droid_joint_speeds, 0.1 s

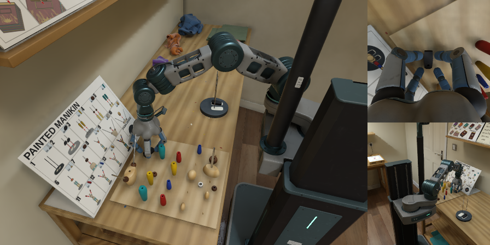R joints -69 -44 57 65 -8 55 -83, -113 614 36, -9 1 -100, -92 -39 8, 44, tips 0 -32 158, 32 0 157, 0 31 157, -31 0 158. Torso joints 593. Base. Camera -670 307 758, 70 20 -68, 28 -96 0

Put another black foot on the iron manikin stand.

[-0.07, 0.01, 0.06, -0.05, 0.18, 0.06, -0.08, 0.72, 0.000, 0.000, 0.000, 0.000, 0.000, 0.000, 0.000, 0.000, 0.000, 0.000, 0.000, 0.000, 0.000, 0.000, 0.000, 0.00]
